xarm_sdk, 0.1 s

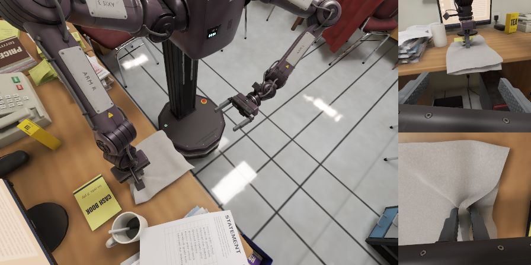R 310 -521 18, 0 0 -100, 0 -100 0, 18. L 359 -128 90, -8 -98 -17, -98 11 -17, 110. Camera 577 -499 712, -33 34 -88, 64 77 6
right.set_servo_cartesian([310.4, -521.2, 18.3, -179.9, 0.1, 0.2])
right.set_gripper_position(142)
left.set_servo_cartesian([358.6, -128.0, 89.9, -135.5, -75.9, -140.2])
left.set_gripper_position(850)

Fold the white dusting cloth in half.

right.set_servo_cartesian([310.6, -525.2, 18.2, -179.9, 0.1, 0.2])
right.set_gripper_position(451)
left.set_servo_cartesian([358.7, -128.1, 89.9, -135.5, -75.9, -140.2])
